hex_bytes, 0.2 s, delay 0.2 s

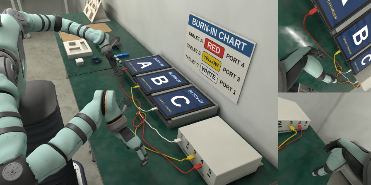R -7 585 484, 12 99 10, 65 0 -76, 69, tips 12 -2 104, 18 80 105, 3 80 106. L -96 583 1050, 59 15 -79, 5 -99 -14, 68, tips 13 1 105, 18 -80 105, 3 -80 105. Base. Camera 720, 0 58 82, 100 0 0

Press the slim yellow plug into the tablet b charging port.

7F881177C80080080021980080080080080080080080080074A8746D58657FA82D22D800800800800800800800800800800800800
